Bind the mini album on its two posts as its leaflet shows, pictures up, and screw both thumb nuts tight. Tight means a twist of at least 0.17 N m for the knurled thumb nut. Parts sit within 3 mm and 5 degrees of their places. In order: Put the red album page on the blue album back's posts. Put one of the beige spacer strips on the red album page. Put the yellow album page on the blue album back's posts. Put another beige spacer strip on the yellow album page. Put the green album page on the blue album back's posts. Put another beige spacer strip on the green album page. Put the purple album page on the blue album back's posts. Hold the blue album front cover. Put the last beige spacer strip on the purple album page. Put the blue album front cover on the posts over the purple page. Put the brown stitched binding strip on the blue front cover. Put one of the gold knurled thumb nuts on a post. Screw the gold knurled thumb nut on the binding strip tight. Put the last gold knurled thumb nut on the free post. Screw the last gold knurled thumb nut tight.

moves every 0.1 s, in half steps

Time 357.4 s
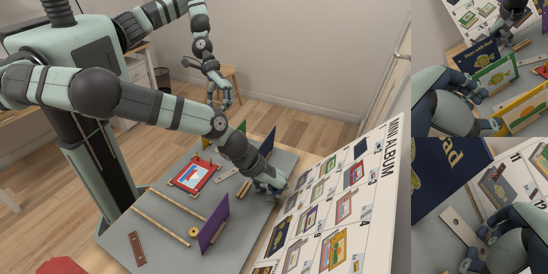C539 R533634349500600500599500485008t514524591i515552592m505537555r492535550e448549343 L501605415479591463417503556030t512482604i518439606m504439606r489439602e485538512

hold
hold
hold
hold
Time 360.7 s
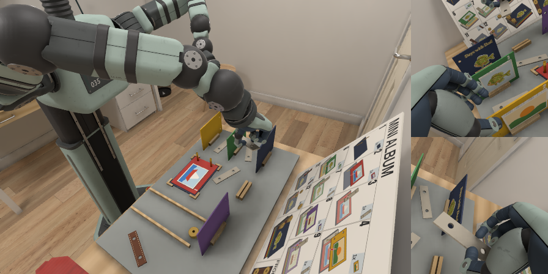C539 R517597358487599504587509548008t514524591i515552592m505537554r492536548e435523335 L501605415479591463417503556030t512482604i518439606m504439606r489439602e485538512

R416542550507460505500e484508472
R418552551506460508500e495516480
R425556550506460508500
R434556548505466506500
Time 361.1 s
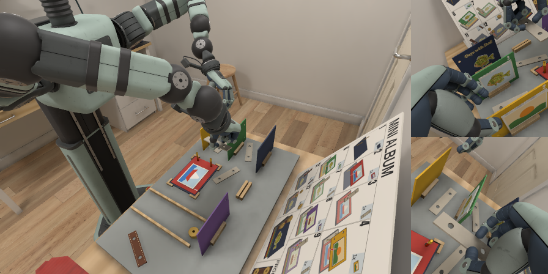C539 R500607369481598504569510572008t514524591i515552592m505537554r492536548e432525330 L501605415479591463417503556030t512482604i518439606m504439606r489439602e485537512

R445556538504472505500
R461546526502480504500
R474536515502488504500
R487524509501494502500
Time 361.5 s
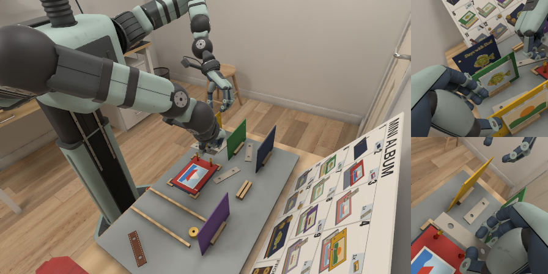C539 R492617375478597503556511582008t514524591i515552592m505537554r492536548e435529331 L501605415479591463417503556030t512482604i518439606m504439606r489439602e485537512

R495516503
R498506501
hold
hold
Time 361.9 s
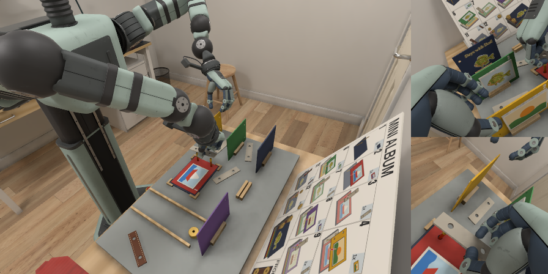C539 R491620376477597503556511582008t514524591i515552592m505537554r492536548e435530331 L501605415479591463417503556030t512482604i518439606m504439606r489439602e485537512

hold
R497504499503500501500
R497512499503502501500
R497516499504502503500
R498516501504502503500
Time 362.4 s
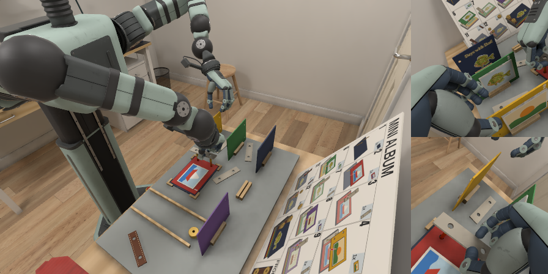C539 R491622376476597505556510582008t514524591i515552592m505537554r492536548e436532331 L501605415479591463417503556030t512482604i518439606m504439606r489439602e485537512

R498512501
R497508499
R496506497
R495502498
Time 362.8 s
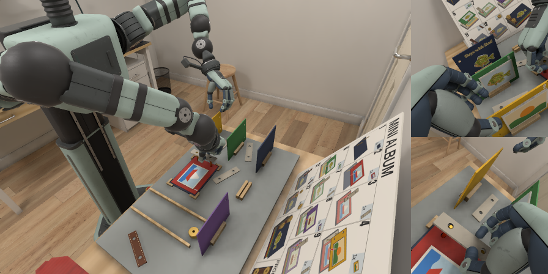C539 R491624376476597506557510582008t514524591i515552592m505538554r492536548e437534330 L501605415479591463417503556030t512482604i518439606m504439606r489439602e485537512

R496500500
R498500501
R499502503501500502500
hold
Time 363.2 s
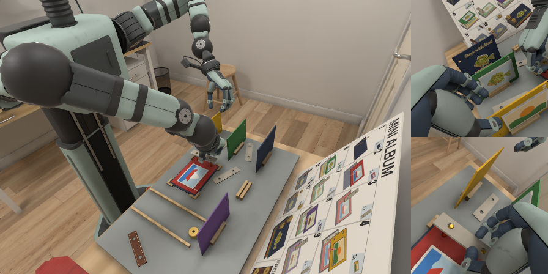C539 R491625376475597506557510582008t514524591i515552592m505537554r492536548e437534331 L501605415479591463417503556030t512482604i518439606m504439606r489439602e485537512

R497502499501500502500
R496504497
hold
hold
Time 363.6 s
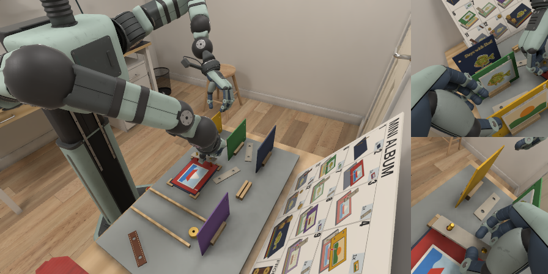C539 R491625376474596506556510582008t514524591i515552592m505537554r492536548e437535331 L501605415479591463417503556030t512482604i518439606m504439606r489439602e485537512

hold
R497502499504500503500
R499506498507502505500
R499510498512502510500
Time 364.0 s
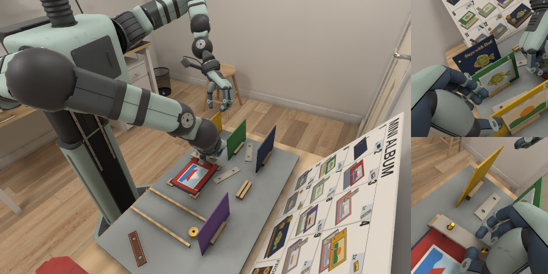C539 R491626376472596509557509582008t514524591i515552592m505537554r492536548e438536330 L501605415479591463417503556030t512482604i518439606m504439606r489439602e485537512

R499514498514502511500t500502499i500496498
R497514499513500509500t500501499i500499499
R497510499510500506500t500499500i500501500
R497504499
